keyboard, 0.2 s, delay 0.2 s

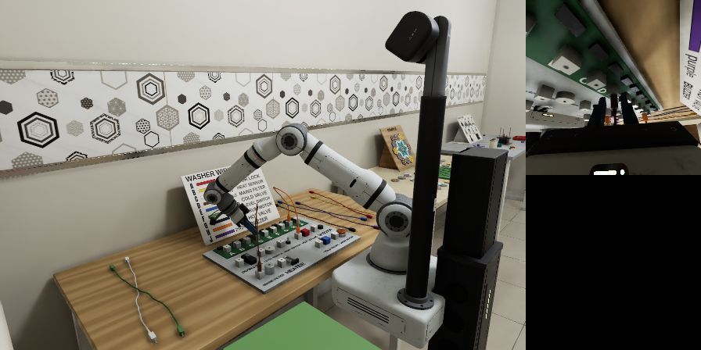R -53 539 1229, 63 76 14, -21 0 98, 26. Base. Camera 1415, -1 25 97, 100 3 0

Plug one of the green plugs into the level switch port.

> a15 r32 s5 k1 q2 j3
